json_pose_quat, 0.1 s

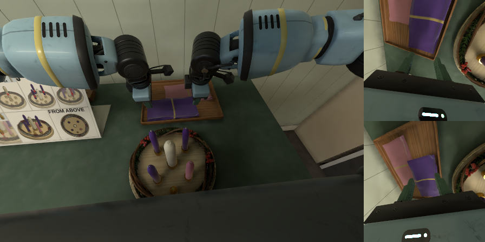R 559 -96 150, 34 0 -94, -94 1 -34, 52. L 560 79 149, 34 0 -94, -94 1 -34, 52. Base. Head -6 54. Camera 181 -7 514, 58 -6 -81, -10 -99 0
{"right": {"position": [0.559, -0.096, 0.150], "rotation": [0.124, -0.694, 0.699, -0.120], "gripper": 0.052}, "left": {"position": [0.560, 0.079, 0.149], "rotation": [0.120, -0.695, 0.699, -0.122], "gripper": 0.052}, "base": [0.000, 0.000, 0.000], "head": [-0.101, 0.947]}

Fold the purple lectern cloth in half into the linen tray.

{"right": {"position": [0.560, -0.096, 0.184], "rotation": [0.116, -0.695, 0.701, -0.115], "gripper": 0.059}, "left": {"position": [0.561, 0.079, 0.184], "rotation": [0.114, -0.696, 0.700, -0.115], "gripper": 0.059}}
